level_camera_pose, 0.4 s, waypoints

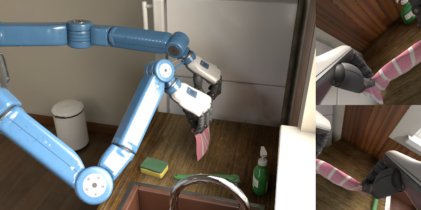R 114 821 1212, 3 99 16, 97 1 -25, 0, tips 20 56 177, 30 69 178, 6 70 178, -18 70 173, -40 73 155. L 173 837 1420, 3 99 16, -96 -2 26, 0, tips 22 -57 178, 30 -76 179, 5 -71 178, -18 -70 172, -39 -73 155. Camera 1001, -2 52 86, 100 4 0
R528705553503599516597501475000t500500500i500500500m500500500r500500500l500500500 L543709605503599516404498526000t500500500i500500500m500500500r500500500l500500500

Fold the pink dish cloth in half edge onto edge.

R528706553504599516597500475000t502512496i499494498m500497499r500501500l500501500 L544709605504599516403500526000t501484494i499510497m500504498l500499500
